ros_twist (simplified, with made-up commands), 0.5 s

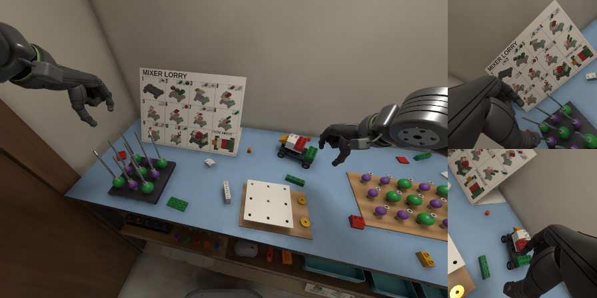R 432 -270 198, 0 -1 -100, 98 17 -1, 30, tips 13 10 105, 12 69 105, 5 36 63, -8 34 55, -18 33 50. L 451 270 306, 0 1 -100, -98 17 1, 28, tips 12 -11 104, 12 -68 105, 5 -36 62, -8 -33 55, -18 -32 50. Base. Head 0 46. Camera 133 1 524, 70 0 -72, 0 -100 0

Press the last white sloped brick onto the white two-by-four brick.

right_twist: {linear: {x: 0.001, y: 0.000, z: 0.000}, angular: {x: 0.00, y: 0.00, z: 0.00}}
right_gripper: {position: 0.030}
right_thumb: {thumb_x: 0.000, thumb_y: 0.000, thumb_z: 0.000}
right_index: {index_x: 0.000, index_y: 0.000, index_z: 0.000}
right_middle: {middle_x: 0.000, middle_y: 0.000, middle_z: 0.000}
right_ring: {ring_x: 0.000, ring_y: 0.000, ring_z: 0.000}
right_little: {little_x: 0.000, little_y: 0.000, little_z: 0.000}
left_twist: {linear: {x: 0.001, y: 0.000, z: 0.000}, angular: {x: 0.00, y: 0.00, z: 0.00}}
left_gripper: {position: 0.028}
left_thumb: {thumb_x: 0.000, thumb_y: 0.000, thumb_z: 0.000}
left_index: {index_x: 0.000, index_y: 0.000, index_z: 0.000}
left_middle: {middle_x: 0.000, middle_y: 0.000, middle_z: 0.000}
left_ring: {ring_x: 0.000, ring_y: 0.000, ring_z: 0.000}
left_little: {little_x: 0.000, little_y: 0.000, little_z: 0.000}
cmd_vel: {linear: {x: 0.000, y: 0.000}, angular: {z: 0.439}}
head: {pan: 0.00, tilt: 0.00}
